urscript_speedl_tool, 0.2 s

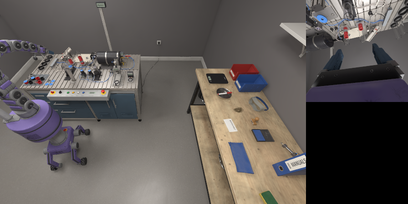R -1089 822 1285, 6 71 70, -100 0 8, 90. Base. Camera 1094, 1 79 61, 100 -1 0

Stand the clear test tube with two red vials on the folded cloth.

speedl(in_tool([0.001, 0.003, -0.003, 0.00, 0.00, 0.00]), a=5)
rq_move(11)
set_base([0.155, 0.024, 0.21])
